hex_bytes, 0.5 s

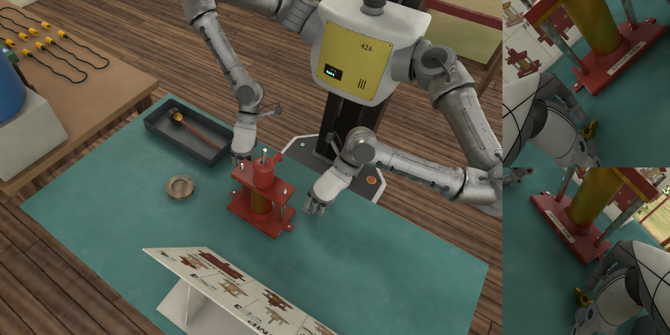R -5 868 679, 0 100 0, -25 0 -97, 17, tips 16 28 123, 17 74 123, 7 47 80, -11 43 72. L 196 869 533, -1 100 0, 72 0 70, 17, tips 16 -28 122, 17 -74 123, 7 -47 81, -11 -43 71. Base. Camera 878, 1 79 61, 100 -1 0

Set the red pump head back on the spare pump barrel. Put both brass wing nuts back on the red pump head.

8027FC7FD800800800F0C81485F7F780F79D802800800800800800800800800800800800800F0681479F802809850801800800800800800800800800800
